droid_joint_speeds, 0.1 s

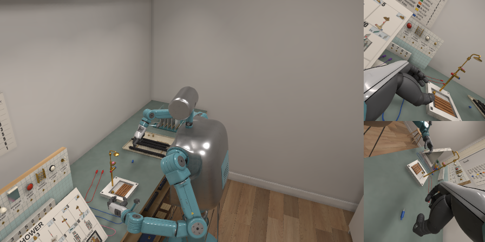R joints 72 53 -62 113 87 -63 -38, 488 -153 144, 25 -1 -97, 5 100 0, 24, tips 16 20 107, 17 74 108, 6 43 74. L joints -28 14 38 126 101 -53 11, 348 303 111, 36 -89 -26, -93 -38 0, 31, tips 15 -23 125, 21 -70 125, 4 -70 125. Torso joints 253. Base. Camera -260 1200 1125, 28 -85 -46, -94 -34 6

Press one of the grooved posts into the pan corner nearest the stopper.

[-0.09, 0.08, 0.08, -0.60, 0.57, -0.25, -0.73, 0.75, 0.000, 0.000, 0.000, 0.000, 0.000, 0.000, 0.000, 0.000, 0.000, 0.00, 0.00, 0.00, 0.00, 0.00, 0.00, 0.00, 0.68, 0.000, 0.000, 0.000, 0.000, 0.000, 0.000, 0.000, 0.000, 0.000, 0.000, 0.000, 0.000, 0.00]
